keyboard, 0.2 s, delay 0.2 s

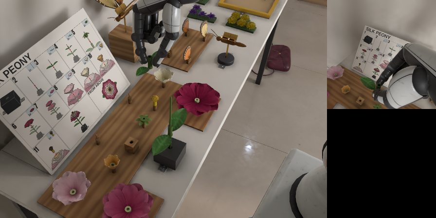R -34 497 633, -16 91 -38, -95 -3 32, 0, tips 21 50 177, 23 81 178, 8 62 103, -14 57 91, -30 55 82. Camera 1540, 0 73 68, 100 0 0

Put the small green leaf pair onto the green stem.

> d19 f5 s27 x1
